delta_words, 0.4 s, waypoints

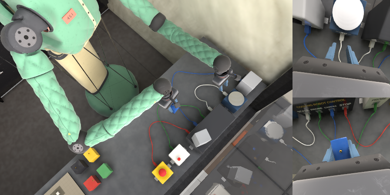R 40 1173 324, 27 94 -21, -63 0 -78, 39. L 334 1234 455, 23 94 -24, -72 0 -69, 33. Base. Camera 1336, -9 95 31, 100 9 0

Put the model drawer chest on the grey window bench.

R left 9 down 77 away 3 tipaway 0 close 10 L right 1 down 1 B500500500
